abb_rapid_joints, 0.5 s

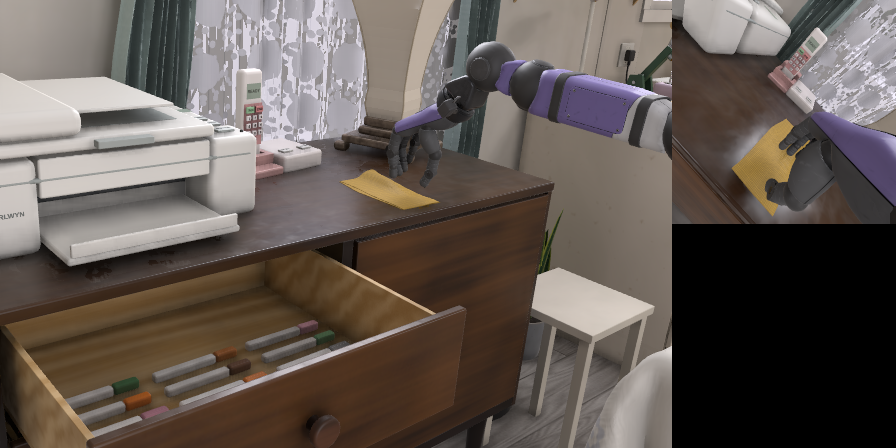R joints -4 9 94 -6 -64 -1, 541 71 780, 5 -3 -100, 98 20 4, 45, tips 15 18 122, 21 77 123, 4 77 123, -13 78 120, -28 79 107. Torso joints 501. Base. Camera -305 961 1123, 71 -61 -34, -63 -77 7
MoveAbsJ [-4.3,9.4,93.6,-6.3,-63.7,-1.2], vmax, fine, tool0;
g_MoveTo 44.8;
Set_thumb [15.1,17.5,121.7];
Set_index [20.9,77.2,123.0];
Set_middle [4.1,77.5,122.6];
Set_ring [-12.5,77.9,119.5];
Set_little [-27.7,79.4,106.9];
Set_torso [500.6];
Set_base [0.0,0.0,0.0];

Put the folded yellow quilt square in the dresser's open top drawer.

MoveAbsJ [-15.4,7.3,97.4,29.0,-63.2,-16.8], vmax, fine, tool0;
g_MoveTo 44.7;
Set_thumb [15.3,17.6,121.8];
Set_index [21.0,77.6,123.0];
Set_middle [4.1,77.7,123.0];
Set_ring [-12.5,78.4,119.5];
Set_little [-27.7,79.5,106.7];
